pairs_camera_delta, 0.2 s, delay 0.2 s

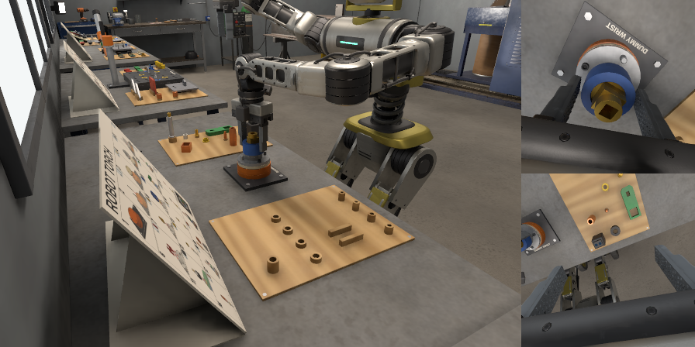R -111 -442 1128, 2 90 44, -30 -42 86, 110. L -21 -83 989, 3 90 44, 72 29 -63, 66. Base. Camera 1236, -2 -90 -44

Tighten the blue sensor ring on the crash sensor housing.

R: position x=+0 y=+0 z=+0 | L: position x=+0 y=+0 z=+0 rotation rx=-1.3 ry=-47.7 rz=-23.3 | base forward=+0 left=+0 turn_left=+0.0
